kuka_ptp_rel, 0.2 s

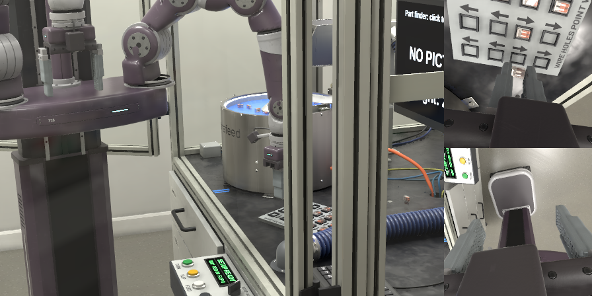R joints -19 -1 8 118 0 55 19, 338 -93 402, 0 0 -100, 0 -100 0, 94. L joints 45 42 38 91 1 10 -31, 305 432 64, -1 -1 -100, 25 -97 1, 17. Torso joints 778. Base. Camera 1789 -535 673, -85 46 -27, 48 88 -4

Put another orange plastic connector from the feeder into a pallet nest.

L: PTP_REL {A1 -0.15, A2 3.04, A3 0.28, A4 -2.21, A5 -0.89, A6 -1.13, A7 1.01}
L: GRIP(13.5)
